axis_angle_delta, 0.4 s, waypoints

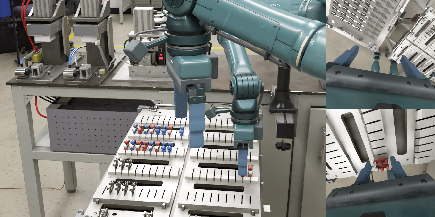R 319 -172 841, 0 0 -100, -32 -95 0, 50. L 531 174 1118, 0 0 -100, 0 -100 0, 110. Base. Camera 681 889 1432, -14 -92 -37, -99 16 -2

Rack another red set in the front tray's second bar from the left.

right position: 2.2 -6.0 2.7; rotation: 0.23 -0.88 0.40 0.1
left position: 0.0 0.0 0.0
base: 0.0 0.0 0.0
